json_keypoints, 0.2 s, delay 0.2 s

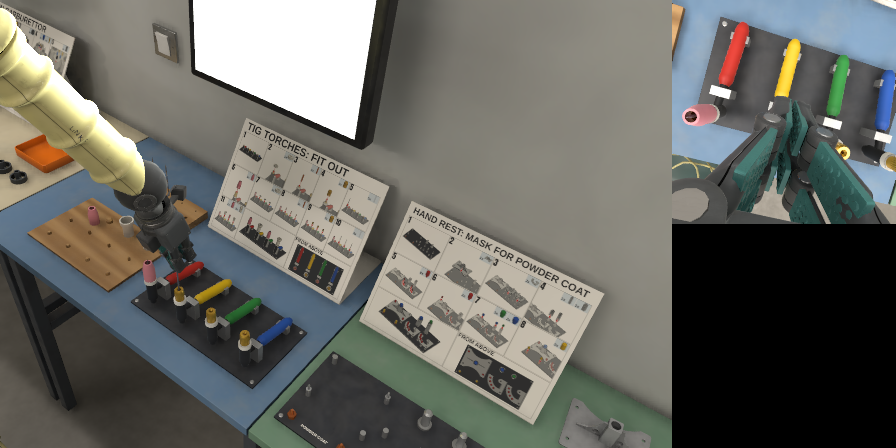R 579 -339 195, 31 0 -95, 0 -100 0, 2. Base. Camera 21 -1010 1026, 66 39 -64, 57 -81 10
{"arm": {"points": [541.9, -338.4, 308.8, 578.9, -327.7, 194.6, 578.9, -349.3, 194.6]}, "base": [0.0, 0.0, 0.000]}

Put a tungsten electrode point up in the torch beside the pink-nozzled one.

{"arm": {"points": [542.1, -338.7, 302.7, 579.1, -328.7, 188.6, 579.1, -348.7, 188.6]}, "base": [0.1, 0.0, 0.000]}
